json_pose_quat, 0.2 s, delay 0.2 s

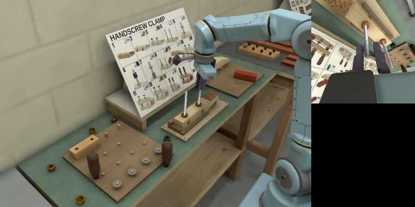R 469 -46 149, 4 5 -100, -82 58 0, 20. Base. Camera 15 723 665, 54 -62 -57, -76 -65 0
{"arm": {"position": [0.469, -0.046, 0.149], "rotation": [0.028, -0.459, 0.888, 0.015], "gripper": 0.020}, "base": [0.000, 0.000, 0.000]}

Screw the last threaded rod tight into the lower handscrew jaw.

{"arm": {"position": [0.469, -0.039, 0.149], "rotation": [0.018, -0.772, 0.634, 0.023]}}
